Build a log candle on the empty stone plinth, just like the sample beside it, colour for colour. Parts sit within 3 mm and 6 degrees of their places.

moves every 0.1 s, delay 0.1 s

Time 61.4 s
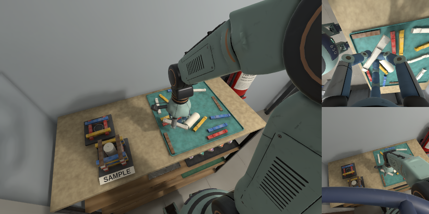C550 R511620338499600500538500593015t500481647i510508646m489508645e539504276 E478551

R446493503499512501500i500494499m500494499
R444497503499512501500i496495498m503496498
R443499503499512502500
R443500503499512502500
R444501502499512502500
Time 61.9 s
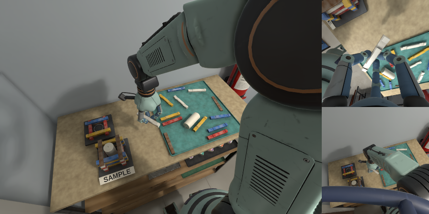C550 R481617339498600499558502582014t500481648i509508646m490508645e528508285 E478551

R442501502499512502500
R443501503499511501500
R444500505500511501500
R444500505500512502500
R444502504499512502500
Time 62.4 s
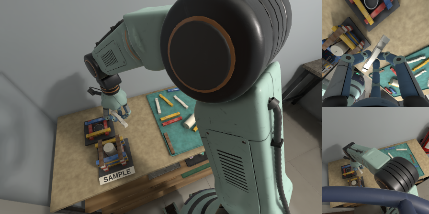C550 R451617341497600498574504567014t500481648i509508646m490508645e511517293 E478551

R444507502499512502500
R446513501499512501500
R451521502499511501500
R460530504500511502500
R472537504500511502500
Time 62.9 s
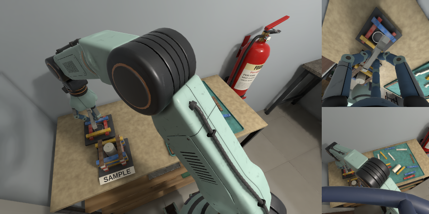C550 R422624342495600497587506549014t500481648i509508646m490508645e492534299 E478551

R483540502500509501500
R492533501500506501500
R497522500500503501500
R500510500
hold
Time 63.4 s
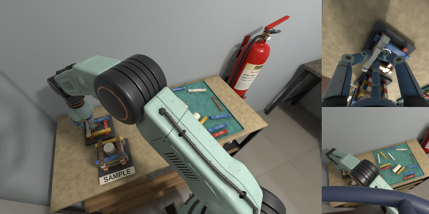C550 R415640342494600497592507538014t500481648i509508646m490508645e486542302 E478551

hold
hold
R500501500i498494497m502495498
R500503500
R500505500500499500500
R500505500
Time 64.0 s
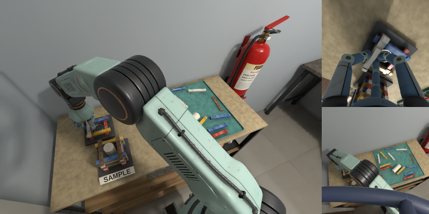C550 R415641342493600497592507538014t500481648i509508645m490508645e486542302 E478551

R500505500
R500504500
R500503500
hold
hold
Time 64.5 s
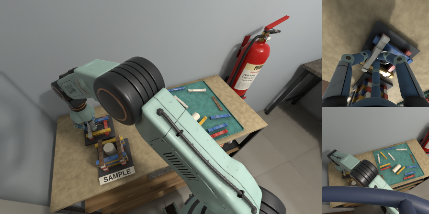C550 R415643342493600497592507539014t500481648i509508645m490508645e486543302 E478551

Rt500506498i499495499m501496499
R500501500t500502500i499498500m500499500
Rt500499500i501501500m499501500
R500500500t500497500i503502500m497502500
R500498500t500495499i505502500m495502500
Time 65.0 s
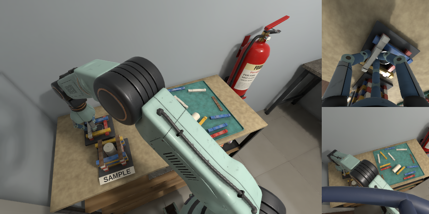C550 R415643342493600497592507539016t500479648i510509645m490509645e486543302 E478551

R500494501t500495499i509503501m492503501
R502489501t500499499m493502501
R507485503i506501501m495501501
R519484509500501500500m497500501
R531486515500503499500
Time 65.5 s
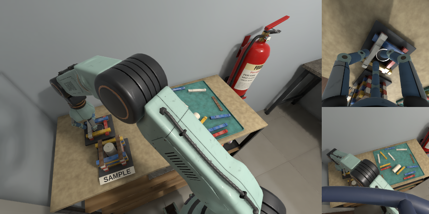C550 R418638343493600497592507538030t500476647i519512646m481512646e490539302 E478551

R541491520500503498500t500501500
R547494524500503498500
R548497525500503499500
R548498524500503499500
R548500523501503498500
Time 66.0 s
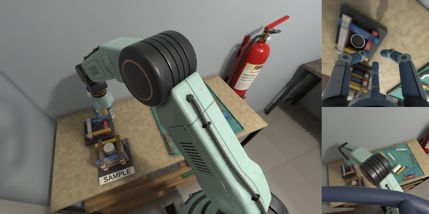C550 R444634357495600498594506532030t500477647i520511646m480511647e503530305 E478551

R550501523501503498500
R550501523500503498500
R549500524500503498500
R548500524500504498500
R546501524501504498500
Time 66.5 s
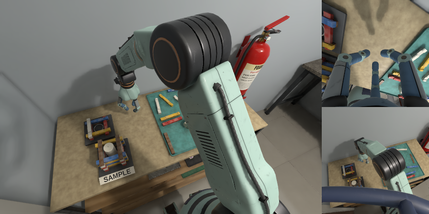C550 R469634369497600498596503527030t500477647i520511646m480511647e515526310 E478551

R547503523501503498500
R547506522501503498500
R542512520
R534517517500502499500
R521517510500502499500
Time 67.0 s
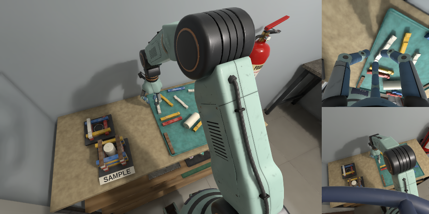C550 R495639382499600499598501521030t500477647i520511646m480511647e523528316 E478551

R508515504
R502509501
hold
hold
hold
R500503500500500499500t500498500i502501500m498501500
